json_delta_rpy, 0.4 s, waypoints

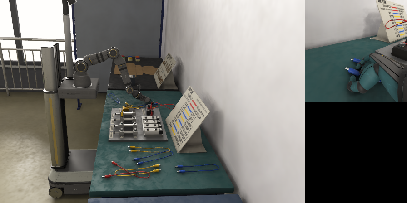R 613 -26 0, 58 46 -67, 63 -78 0, 13, tips 14 21 91, 15 57 92, 5 36 62. Base. Camera 387 -1957 832, 11 92 -39, 99 -10 6

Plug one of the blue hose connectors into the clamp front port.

{"arm": {"position": {"x": 0.0, "y": 0.0, "z": -1.7}, "rotation": {"roll": 0.0, "pitch": 0.1, "yaw": 0.0}, "grip": 0.06, "thumb": {"thumb_x": 0.0, "thumb_y": 5.0, "thumb_z": 0.0}, "index": {"index_x": 1.1, "index_y": -8.0, "index_z": 0.0}, "middle": {"middle_x": 0.0, "middle_y": 0.2, "middle_z": 0.0}}}
